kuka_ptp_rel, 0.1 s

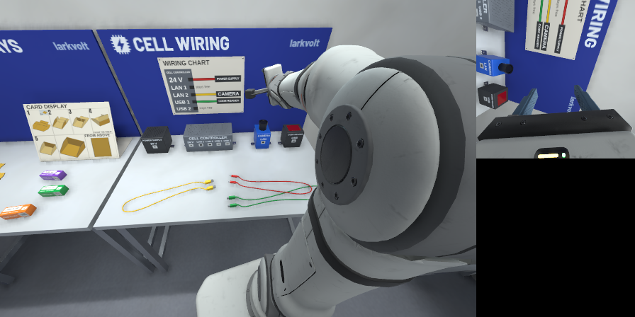R joints 20 -8 120 -48 -11 120, 591 -159 433, 95 -20 -24, 28 22 93, 74. Torso joints 417. Base. Head -16 43. Camera 3 126 654, 70 -21 -68, -28 -96 0

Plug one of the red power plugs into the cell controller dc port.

PTP_REL {A1 -0.05, A2 1.40, A3 -0.08, A4 -1.69, A5 -1.49, A6 -4.16}
GRIP(69.0)
